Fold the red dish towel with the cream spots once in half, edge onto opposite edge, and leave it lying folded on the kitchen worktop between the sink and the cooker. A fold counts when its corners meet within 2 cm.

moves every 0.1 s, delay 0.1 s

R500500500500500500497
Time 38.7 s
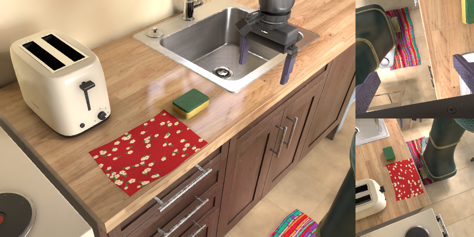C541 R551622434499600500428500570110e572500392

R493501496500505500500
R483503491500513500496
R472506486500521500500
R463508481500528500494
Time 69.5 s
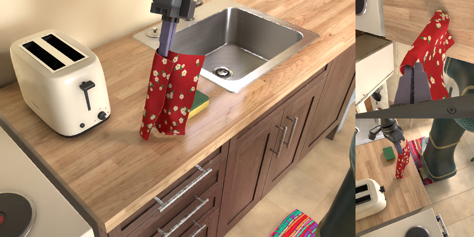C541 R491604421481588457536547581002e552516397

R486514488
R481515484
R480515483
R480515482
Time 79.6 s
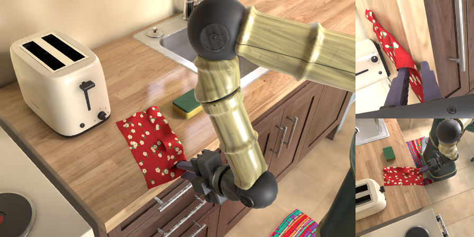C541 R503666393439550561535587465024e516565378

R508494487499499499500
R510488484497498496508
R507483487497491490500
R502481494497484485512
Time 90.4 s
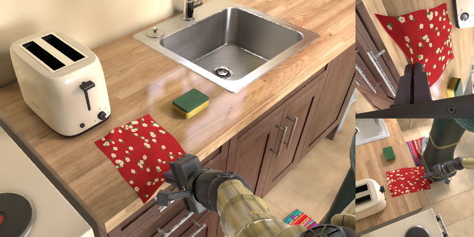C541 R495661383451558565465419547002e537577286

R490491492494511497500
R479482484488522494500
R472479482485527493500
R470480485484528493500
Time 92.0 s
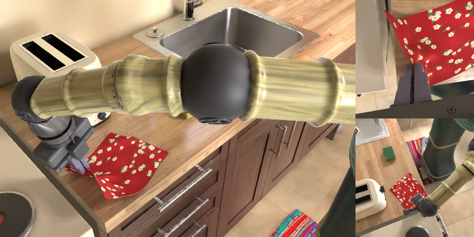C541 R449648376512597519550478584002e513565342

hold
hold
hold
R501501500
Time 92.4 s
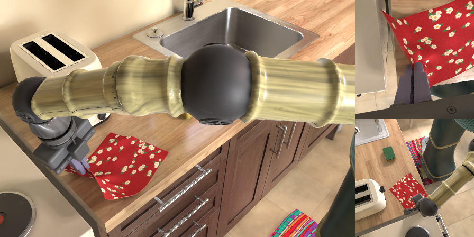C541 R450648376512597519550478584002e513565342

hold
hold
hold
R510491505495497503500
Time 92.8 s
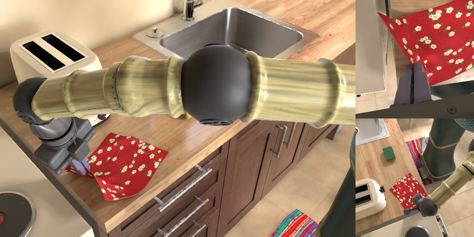C541 R450648376512597519550478584002e513565342

R521484511490494506500
R528482519487492507500e514449512
R528488525487492506500e513460525
R523494529487496506500
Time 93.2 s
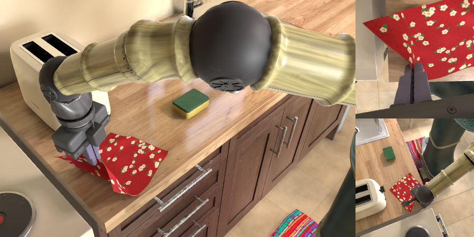C541 R457643380504600508545491589002e517549344

R518500532487499506500
R516510531486500507500
R514519528484500507500
R512524525483500508500
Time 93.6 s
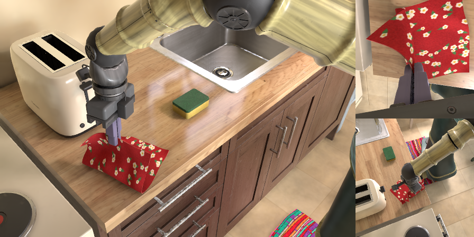C541 R466645395493599486541516590002e521542368

R511525523482500508500
R510526520482500508500
R509524517484500508500
R505515511490500505500
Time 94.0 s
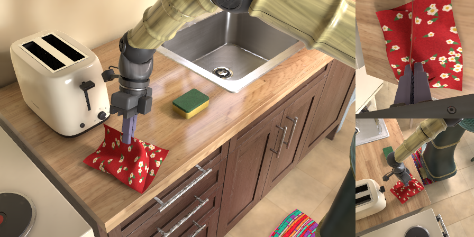C541 R470655405483590461537543582002e525551392

R502504504
hold
hold
hold
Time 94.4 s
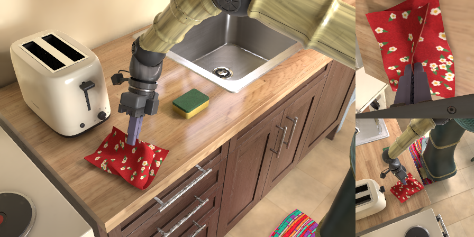C541 R471658406480587456536548580002e526553394

hold
hold
R490500502500497500500
R480501505500495500500
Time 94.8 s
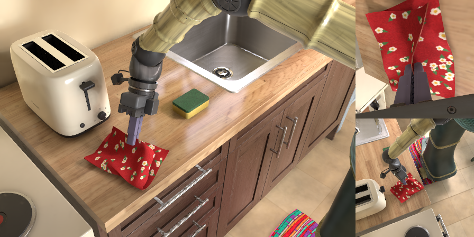C541 R471658406480588456536548580002e526553394

R474503505499496500500
R474505504497499501500
R485508505494500503500
R496511507492500505500
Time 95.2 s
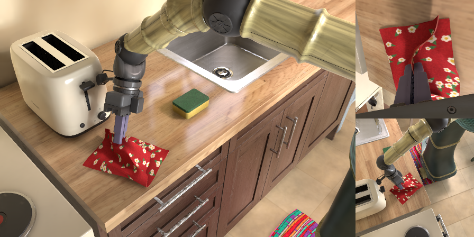C541 R461659408483587454532550581002e523565395

R501507506493501504500
R501502503
R500499499500500500500
R501500499
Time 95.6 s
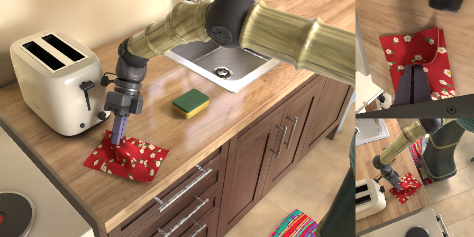C541 R460662410479582446530558576002e525572401

hold
hold
R504503508493500503500
R510507514488500505500
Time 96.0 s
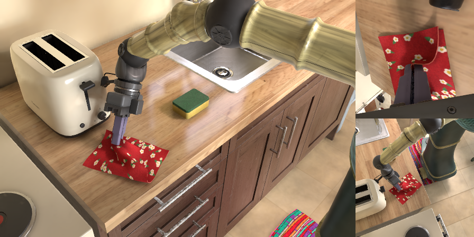C541 R460662410479582447530557576002e525572401

R517507513488500505500
R520503505491500503500
R521501497
R520500495
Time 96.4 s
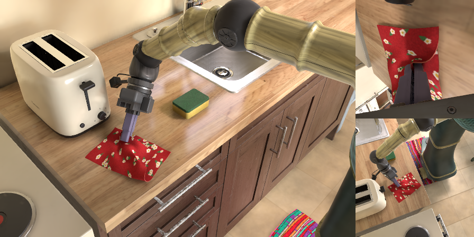C541 R467664415474571434526570566002e531576411

R513500496
hold
hold
hold
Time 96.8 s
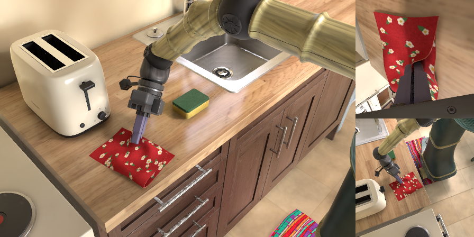C541 R472664413474571434526570566002e532573411

hold
hold
R500500500499500501500
hold
R500499500500500500500
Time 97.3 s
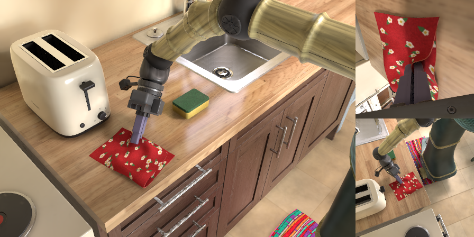C541 R472664413474571434526571566002e532573411

hold
hold
R500500500
R501499500
R505497498500501500500e498492497
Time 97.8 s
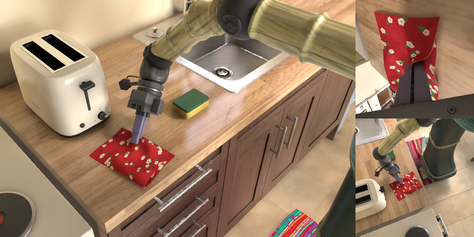C541 R472664413474571434526571566002e532573411

R509496497500503500500
R512497496500505500500
R512499496500505500500
R507500497500503500500
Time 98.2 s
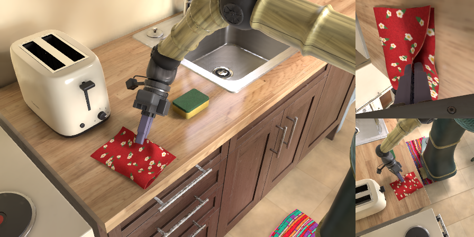C541 R476663412470571436530570564002e532565410

R502500499
hold
hold
hold
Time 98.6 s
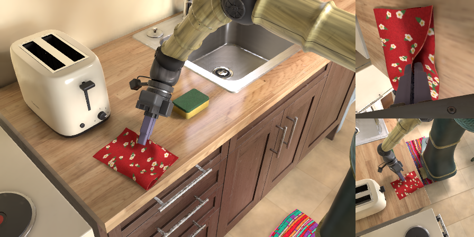C541 R477663412470571436531570564002e532565410

R500500500500500500510
hold
hold
hold
R501499501500500500506
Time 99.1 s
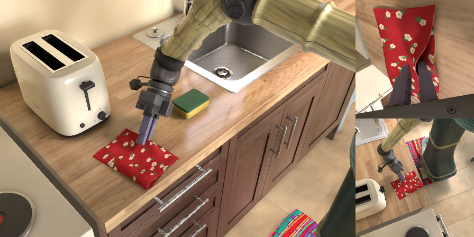C541 R476663412470571436531570564012e532565410

R502497502
R504494505500500500506
R507488509501500500500
R510483510504501498512
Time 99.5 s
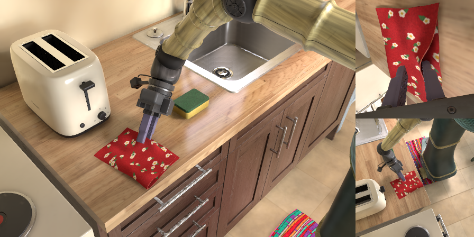C541 R477662413470571436530570564024e533564411

R512478510508502496500
R512474504513502493522
R513469496518503490500
R513465484521504489525
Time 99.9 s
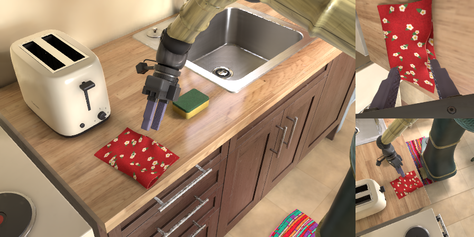C541 R483651416474582449537558573058e533544402

R513464474522505488500
R511467467521505487523
R508472462520504487500
R506478462519504488508
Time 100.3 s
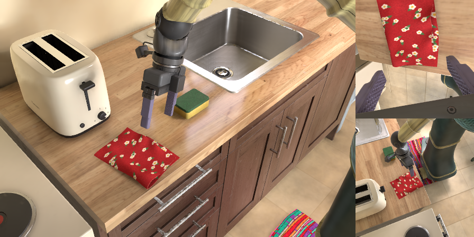C541 R488637405487597478550525583102e533523372

R504485466516504489500
R502491476512504492500
R501496489506502495500
hold
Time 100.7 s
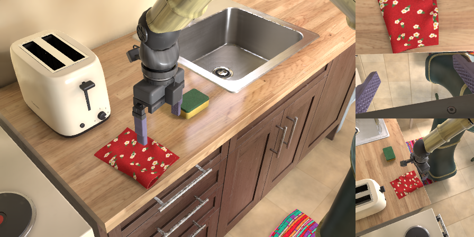C541 R490632393498600498556502583110e532520353

R500500501500500500500
hold
hold
hold
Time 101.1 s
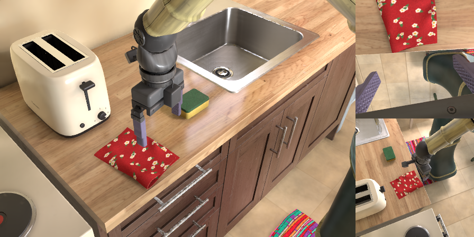C541 R490632392500600500557500582110e532520352

hold
hold
hold
hold
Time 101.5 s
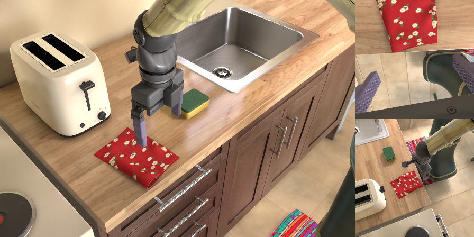C541 R490632392500600500557500582110e532520352

hold
hold
hold
hold
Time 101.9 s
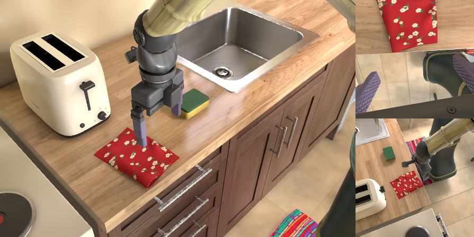C541 R490632392500600500557500582110e532521352

done
